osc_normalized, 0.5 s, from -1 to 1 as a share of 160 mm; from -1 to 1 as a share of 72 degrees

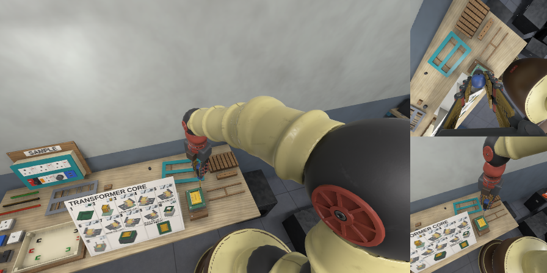R 418 115 1051, 0 -1 -100, -77 -64 0, 31. Base. Camera 51 175 1684, 64 -15 -75, -22 -97 0

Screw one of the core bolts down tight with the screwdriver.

[-0.002, 0.003, -0.067, 0.005, -0.002, -0.116, 0.61, 0.000, 0.000, 0.000]
